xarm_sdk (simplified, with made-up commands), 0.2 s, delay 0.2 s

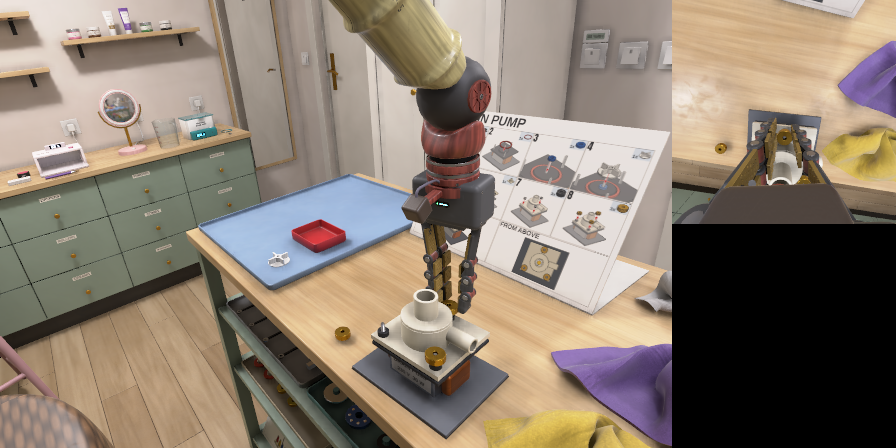R 631 -67 102, 1 0 -100, 17 -99 0, 22. Camera 209 -385 466, 54 73 -42, 77 -63 -11
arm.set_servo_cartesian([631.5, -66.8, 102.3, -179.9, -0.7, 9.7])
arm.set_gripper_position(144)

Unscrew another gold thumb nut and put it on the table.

arm.set_servo_cartesian([630.7, -69.6, 101.7, -180.0, -0.7, -1.3])
arm.set_gripper_position(241)
